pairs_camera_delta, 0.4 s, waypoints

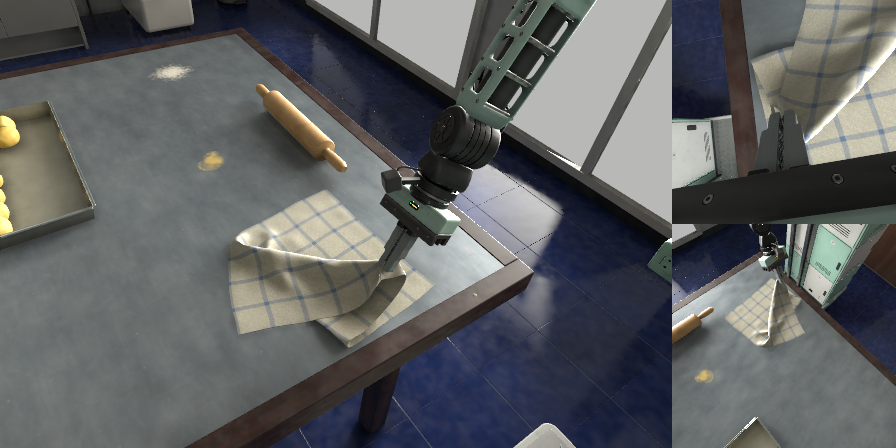R 84 61 756, -44 82 37, -60 -57 56, 3. Camera 665, 5 -72 -69

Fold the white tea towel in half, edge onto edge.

position x=+2 y=+1 z=+3 rotation rx=+0.0 ry=-0.1 rz=+0.0 grip=+1
